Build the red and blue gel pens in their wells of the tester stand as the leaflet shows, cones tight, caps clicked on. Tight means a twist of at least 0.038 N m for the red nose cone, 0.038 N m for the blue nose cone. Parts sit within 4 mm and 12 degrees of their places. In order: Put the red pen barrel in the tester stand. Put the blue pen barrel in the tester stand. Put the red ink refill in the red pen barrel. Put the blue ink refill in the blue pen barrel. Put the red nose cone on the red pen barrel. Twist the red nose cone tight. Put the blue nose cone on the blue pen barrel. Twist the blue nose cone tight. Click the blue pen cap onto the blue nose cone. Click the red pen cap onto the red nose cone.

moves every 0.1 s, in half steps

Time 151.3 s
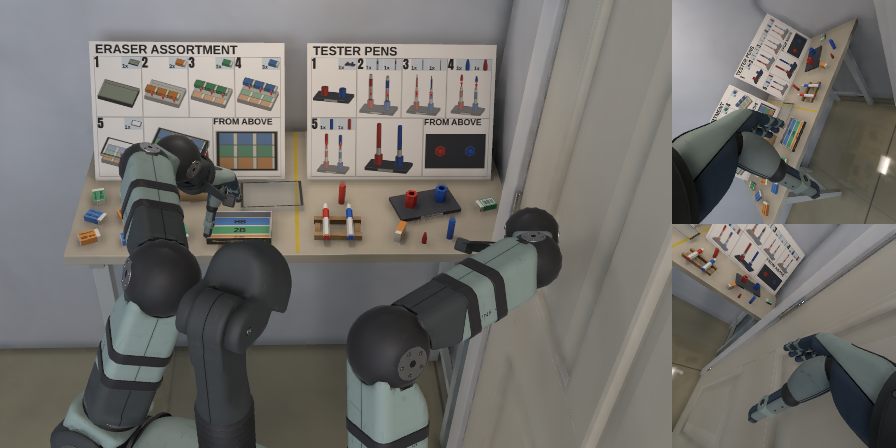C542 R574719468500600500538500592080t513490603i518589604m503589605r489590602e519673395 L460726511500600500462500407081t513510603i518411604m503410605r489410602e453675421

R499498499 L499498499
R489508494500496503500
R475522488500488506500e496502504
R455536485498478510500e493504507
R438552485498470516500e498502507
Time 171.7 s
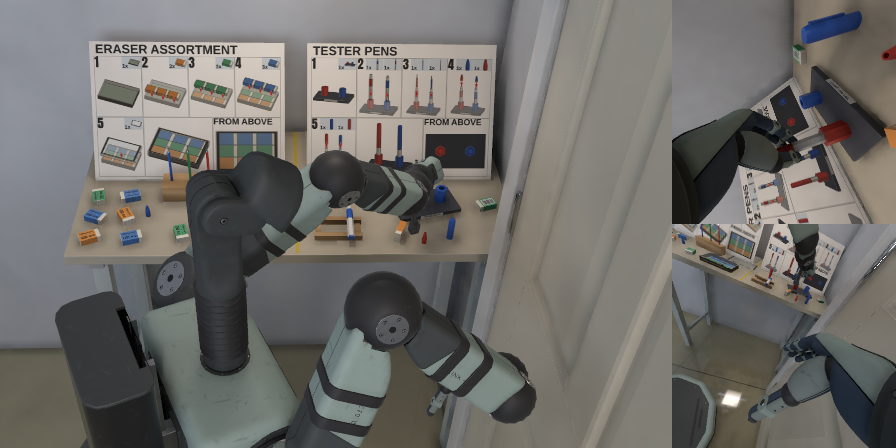C542 R548763452459591507525504597080t513490603i518589604m503589605r489590602e518677412 L551768593466558574413511451005t513472605i520453606m505456605r491464548e506701504

L499516499
L499520499
L499520499
L500516497m501500500
L500512497
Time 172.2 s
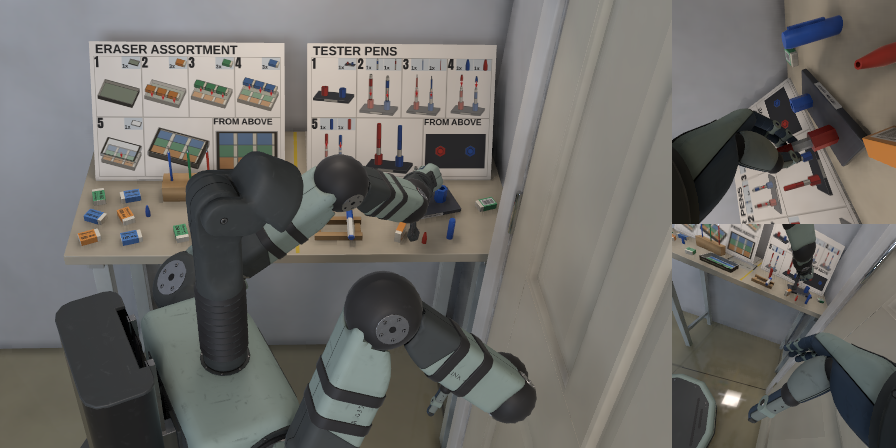C542 R548762452459591507525504597080t513490603i518589604m503589605r489590602e518677412 L551772593466558574413511451005t512472605i520453606m505455605r491464548e507703504

L499508496500500500500
hold
hold
Lt503493498i499506498m499501499
Lt501498500i500502500m500501500
L499506499t500501500i500499500m500499500
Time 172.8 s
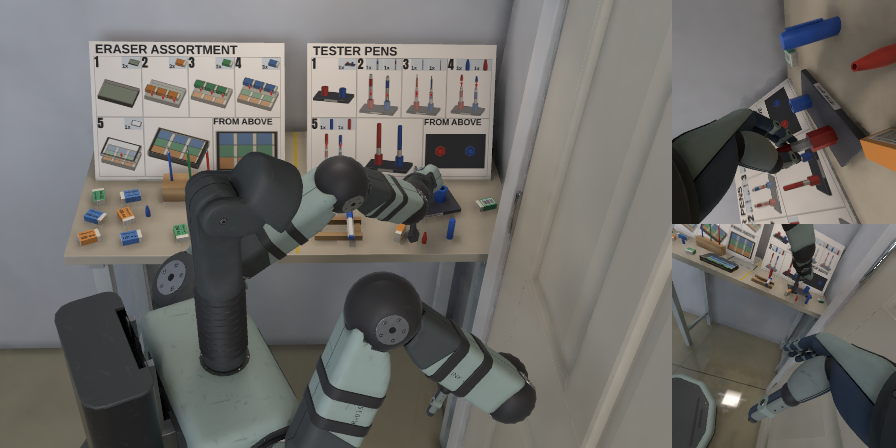C542 R548763452459591507525504597080t513490603i518589604m503589605r489590602e518677412 L551773593466557574413511451007t511472605i520452606m506454605r491464548e508704504

hold
Lt501501500i500499500m500499500
Li500499500m500499500
Lt501503500i500497500m500497500
Lt501505499i500493499m500492500r500501502
Lt501506499i500492499m500491500r500501504
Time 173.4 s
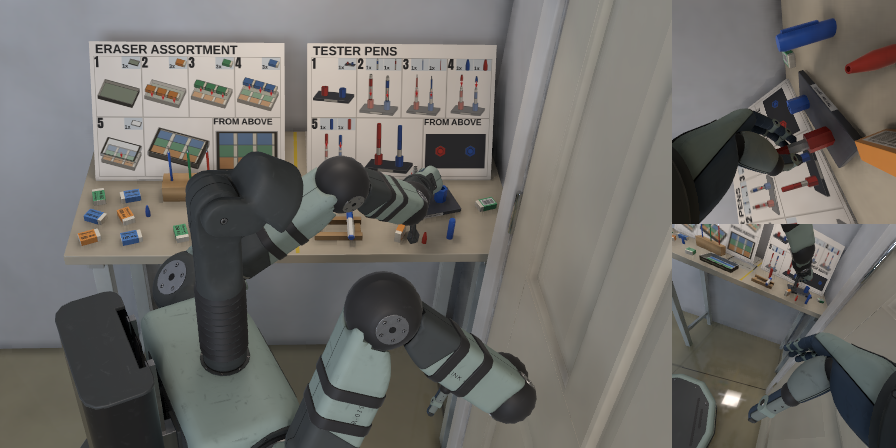C542 R548762452459591507525504597080t513490603i518589604m503589605r489590602e518677412 L551773593466558574413511451014t512476605i520448606m506450605r491464549e508704505

Lt501503500i500495500r500502505
Li500498500r500501504
Lt500499500r500501503
Lr500500502
Lt500499500
Lr500500501
hold
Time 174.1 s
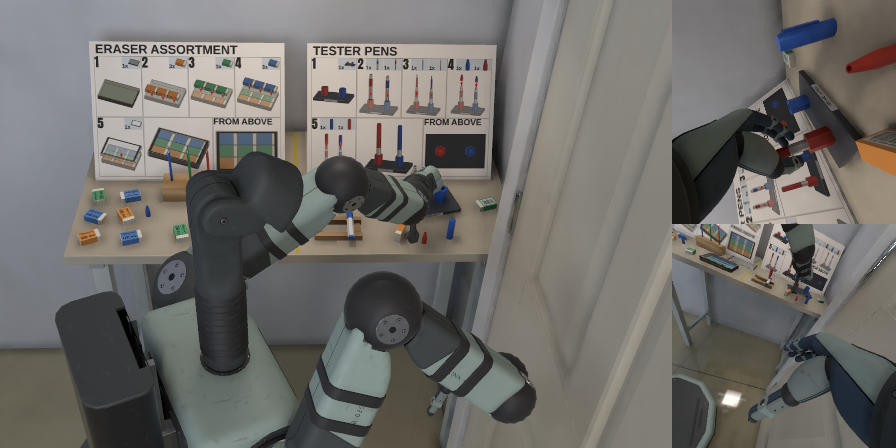C542 R548763452459591507525504597080t513490603i518589604m503589605r489590602e518677412 L551773593466558574413511451022t512478605i520443605m506444605r491466555e508704505

hold
L503482480t500502500i500498500m500498500
L505466465497502497500
L482464464479512490500
L450472476456524481500
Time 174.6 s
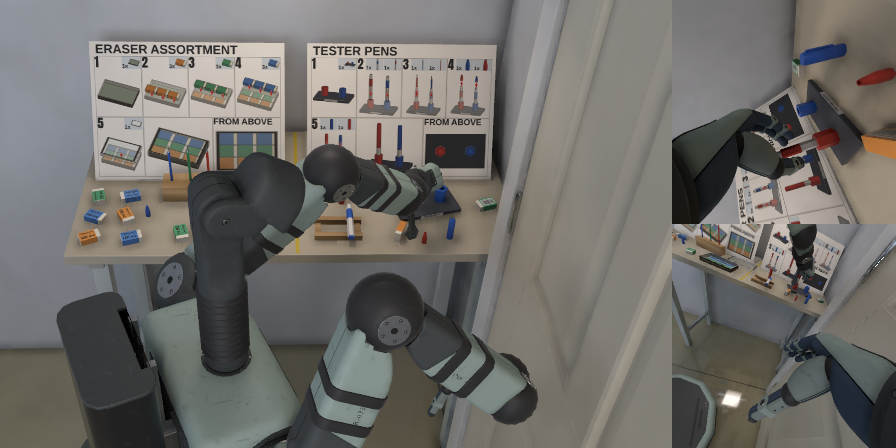C542 R549763451458591507525504597080t513490603i518589604m503589605r489590602e518677412 L550768587473567570411510456026t512480605i520442605m506442605r491466555e503697502

L422482489440534472500
L411490497430540468500
L414494497427544465500
L415496496427546465500
L415498496428544466500
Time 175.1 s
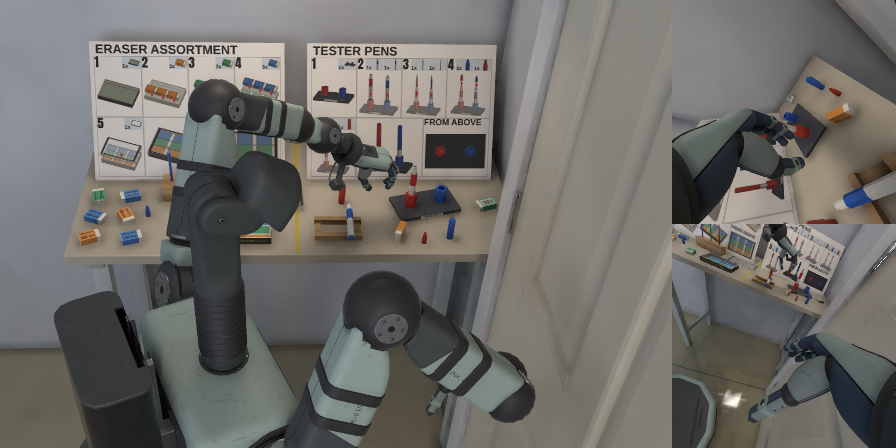C542 R548762452459591507525504597080t513490603i518589604m503589605r489590602e518677412 L529766583516597517403519483026t512480605i520441605m506441605r491466555e458686529

L417502494428542466500e391586594
L425510494435540471500e435598582
L436520495445534475500e458608574
L455534494461524482500e475600558
L472542494475514491500
